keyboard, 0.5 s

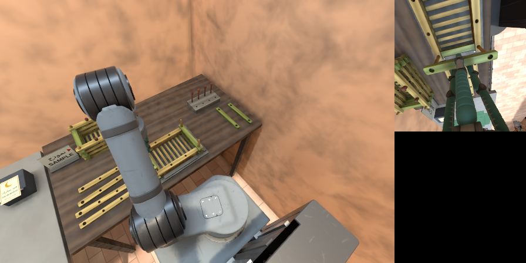R -244 711 405, 0 100 0, 91 0 -40, 35. Base. Camera 861, 0 80 59, 100 0 0

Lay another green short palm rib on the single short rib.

> a2 f34 x9
